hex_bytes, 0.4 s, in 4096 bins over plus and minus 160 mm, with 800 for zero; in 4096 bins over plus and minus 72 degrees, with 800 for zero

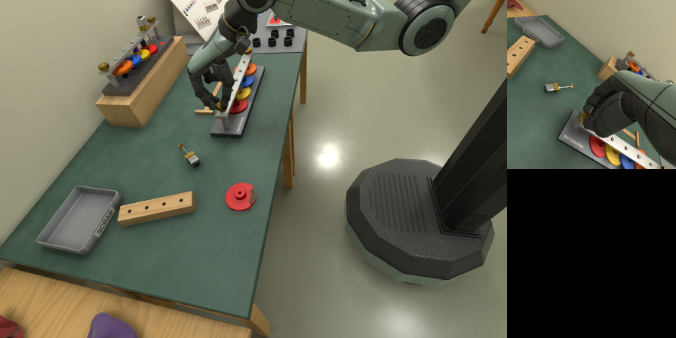R -143 375 519, 0 100 0, -98 0 20, 6, tips 20 44 148, 31 70 150, 8 69 150, -13 49 75. Base. Camera 1310, -12 78 61, 99 15 0

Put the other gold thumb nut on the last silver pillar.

80182C7FC7FF8007F9F40800800800800800800800800800800800800800800800
